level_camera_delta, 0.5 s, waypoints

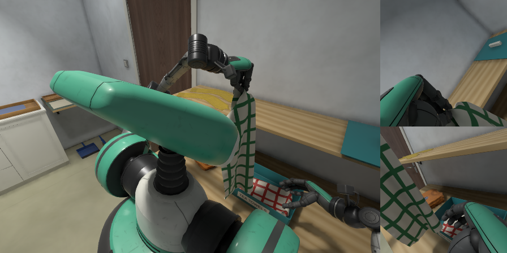R 327 517 397, -75 59 29, 34 -3 94, 75, tips 15 2 124, 21 91 125, 4 92 125, -13 91 122, -27 89 109. L 175 183 558, 33 87 37, -83 45 -33, 0, tips 17 -39 123, 22 -52 126, 4 -48 126, -13 -47 122, -28 -49 110. Base. Camera 786, -1 51 86, 100 1 0

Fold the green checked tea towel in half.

R495586506498496505500t500500500i500500500m500500500l499503498 L500500500t501475488i497522490m501509494r500500500l500500500 B500500500
